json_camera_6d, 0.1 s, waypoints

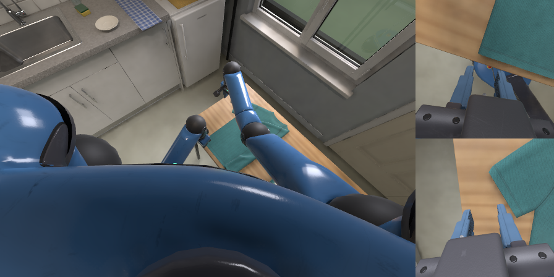R 125 -236 869, 9 27 96, 73 64 -25, 40. L -32 20 768, 5 32 95, 73 64 -25, 36. Base. Camera 1619, 0 -36 -93
{"right": {"position": [0.125, -0.236, 0.869], "rotation": [0.678, -0.722, 0.136, 0.729, 0.637, -0.251], "gripper": 0.040}, "left": {"position": [-0.032, 0.020, 0.768], "rotation": [0.681, -0.704, 0.201, 0.731, 0.636, -0.248], "gripper": 0.036}, "base": [0.000, 0.000, 0.000]}

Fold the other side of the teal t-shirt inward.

{"right": {"position": [0.127, -0.235, 0.867], "rotation": [0.679, -0.722, 0.135, 0.729, 0.638, -0.248], "gripper": 0.040}, "left": {"position": [-0.030, 0.022, 0.766], "rotation": [0.681, -0.704, 0.200, 0.731, 0.637, -0.245], "gripper": 0.036}, "base": [0.000, 0.000, 0.000]}
